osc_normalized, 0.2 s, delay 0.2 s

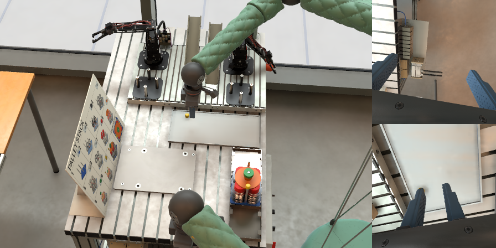R 812 -183 53, 0 0 -100, -10 99 0, 28. L 698 482 277, 0 0 -100, 0 100 0, 110. Base. Camera 566 1105 1601, 13 -61 -78, -98 -20 0

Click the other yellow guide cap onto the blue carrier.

[0.028, -0.019, -0.084, 0.000, 0.000, 0.000, 0.49, 0.000, 0.000, 0.000, 0.000, 0.000, 0.000, -1.00, 0.000, 0.000, 0.000]
